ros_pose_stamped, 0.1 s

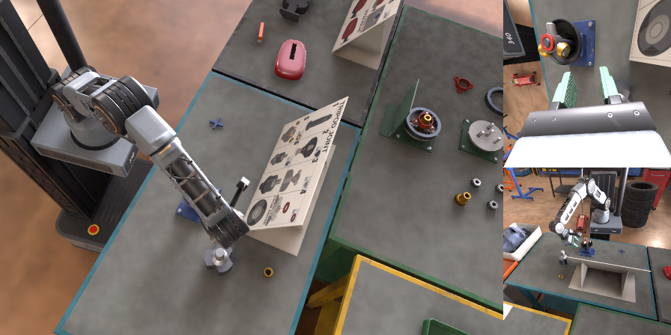R 492 -180 167, -27 44 -86, 96 3 -28, 40. Base. Camera 582 -511 1150, -3 44 -90, 97 24 9
pose: {position: {x: 0.4916, y: -0.1804, z: 0.1672}, orientation: {x: -0.695, y: -0.667, z: -0.060, w: 0.261}}
gripper: {position: 0.0397}
base: {forward: 0.0000, left: 0.0000, turn_left: 0.000}

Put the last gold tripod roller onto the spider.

pose: {position: {x: 0.4998, y: -0.1848, z: 0.1682}, orientation: {x: -0.750, y: -0.606, z: -0.059, w: 0.259}}
base: {forward: 0.0001, left: 0.0000, turn_left: 0.000}
